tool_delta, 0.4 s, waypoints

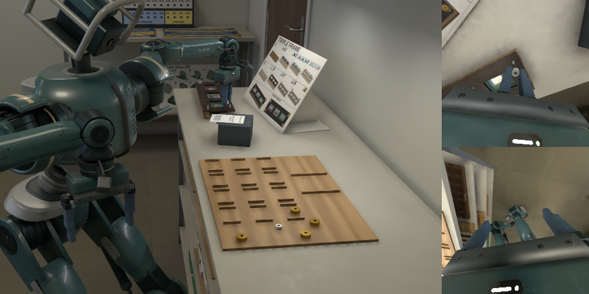R -222 573 933, 0 100 0, -84 0 -55, 110. L 38 641 1971, 0 100 0, -55 0 -84, 15. Base. Camera 1513, 1 39 92, 100 -3 0

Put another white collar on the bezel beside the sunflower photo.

R500500500 L503498500500500500493 B500500500
